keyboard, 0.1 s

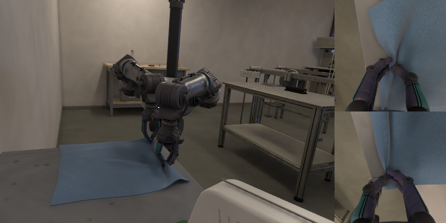R -37 269 715, 1 100 1, -94 1 -33, 0, tips 0 -4 97, 8 0 98, -8 2 98. L 15 274 559, -1 100 -1, -94 -1 -33, 0, tips 0 6 98, 8 -2 98, -8 -2 99. Camera 1193, 2 24 97, 100 -6 0

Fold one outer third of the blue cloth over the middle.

L> r3 thumb 0 -4 -3 index 0 3 -2 middle 0 3 -2
